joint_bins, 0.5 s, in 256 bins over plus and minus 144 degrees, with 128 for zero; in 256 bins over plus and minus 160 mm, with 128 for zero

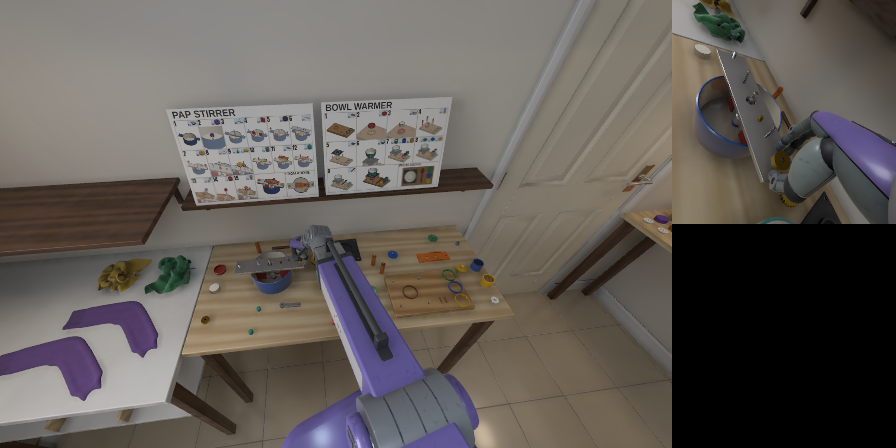R joints 6 79 44 19 -47 -33, 662 -10 108, -1 -1 -100, 95 30 -1, 29, tips 15 26 122, 24 69 123, 7 70 123, -9 32 78, -18 32 70. Torso joints 708. Base. Camera 31 135 892, 66 -31 -69, -43 -90 0

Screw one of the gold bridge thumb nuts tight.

132 129 198 141 100 82 80 128 128 128 128 128 128 128 128 128 128 128 128 128 128 128 128 128 128 128
